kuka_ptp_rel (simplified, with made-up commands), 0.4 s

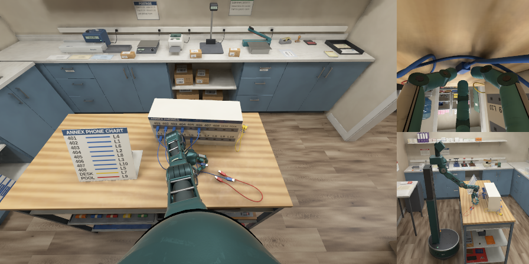R joints -14 40 37 -18 -111 45, 532 -30 27, 15 -69 -70, 91 -18 38, 21, tips 0 -20 153, 20 12 153, -11 6 153. Torso joints 811. Base. Head 0 50. Camera 107 0 802, 64 0 -77, 0 -100 0

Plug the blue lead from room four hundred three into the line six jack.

PTP_REL {A1 -0.52, A2 0.81, A3 -2.61, A4 0.08, A5 1.54, A6 0.76}
GRIP(20.4)
